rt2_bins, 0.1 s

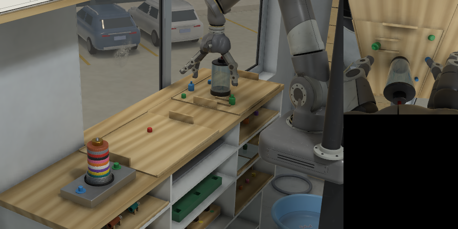R 535 -224 94, 0 0 -100, 100 8 0, 144, tips 0 -85 175, 30 122 159, 0 82 178, -30 125 156. Base. Camera -487 1555 812, 52 -76 -39, -82 -57 1

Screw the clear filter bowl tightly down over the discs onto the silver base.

0 129 119 128 128 128 128 13 128 128 128 128 128 128 128 128 128 128 128 128 128 128 128
